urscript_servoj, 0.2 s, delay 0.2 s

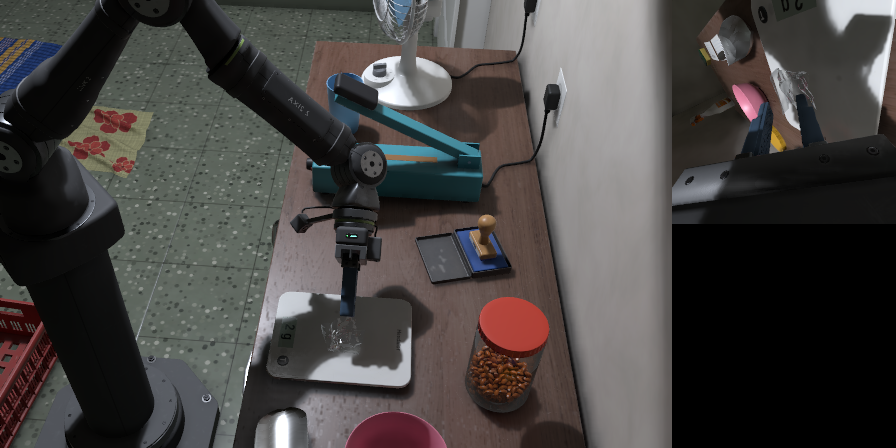R joints -41 49 83 -62 63 34, 579 249 890, 55 -56 -62, -43 44 -79, 30. Camera 1104 -221 1759, -55 46 -70, 64 77 0
servoj([-0.7095, 0.8581, 1.4464, -1.0756, 1.1041, 0.5899])
rq_move(185)

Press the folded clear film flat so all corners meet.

servoj([-0.6755, 0.8083, 1.4490, -1.0264, 1.0793, 0.5110])
rq_move(250)
